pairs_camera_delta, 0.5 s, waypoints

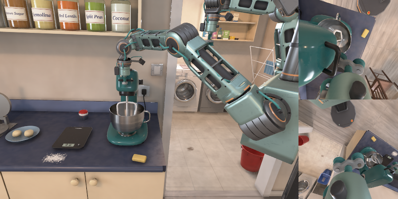R 276 -252 855, -4 93 37, -68 25 -69, 40. L -121 -65 907, -3 92 39, 3 39 -92, 40. Camera 1530, 4 -93 -37

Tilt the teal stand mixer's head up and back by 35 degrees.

R: position x=+1 y=+0 z=+1 rotation rx=-0.1 ry=+0.0 rz=+0.1 | L: position x=+1 y=-91 z=+27 rotation rx=+2.1 ry=-0.3 rz=+0.4
